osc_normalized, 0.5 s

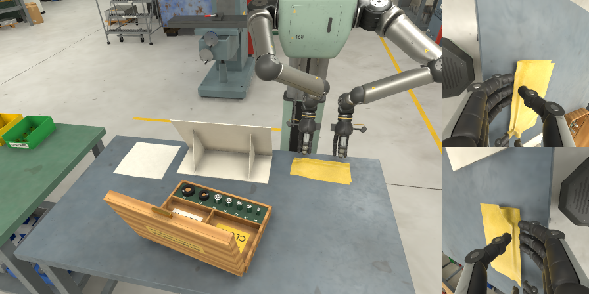R 353 19 46, 46 -1 -89, -89 0 -46, 11, tips 0 -16 145, 23 14 147, 0 13 147, -23 14 147. L 351 176 46, 46 0 -89, 89 0 46, 8, tips 0 14 145, 23 -12 146, 0 -12 146, -23 -12 147. Base. Camera 1486 -34 919, -76 -23 -61, -24 97 -7

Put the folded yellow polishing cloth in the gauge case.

[-0.030, 0.000, 0.192, 0.009, 0.222, -0.009, 0.67, 0.000, -0.036, 0.000, 0.000, 0.036, 0.000, 0.000, 0.038, 0.002, 0.000, 0.037, 0.000, -0.026, -0.001, 0.205, 0.000, 0.211, -0.007, 0.72, 0.000, 0.036, 0.000, 0.000, -0.035, 0.001, 0.000, -0.034, 0.000, 0.000, -0.037, 0.000, 0.000, 0.000, 0.000]
